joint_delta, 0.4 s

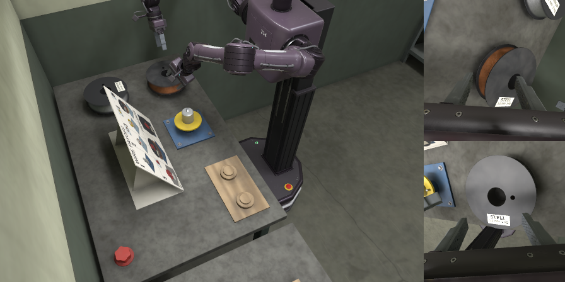R joints -22 111 19 103 -70 39 117, 429 -368 203, 0 39 -92, -1 -92 -39, 85. L joints 112 4 -118 102 -30 -3 34, 443 -177 145, 22 -53 -82, 32 -75 58, 66. Torso joints 746. Base. Camera 808 977 1173, -28 -57 -77, -90 43 1

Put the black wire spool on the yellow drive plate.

R368484468322579684347500 L450504461453656559319519 B500500500
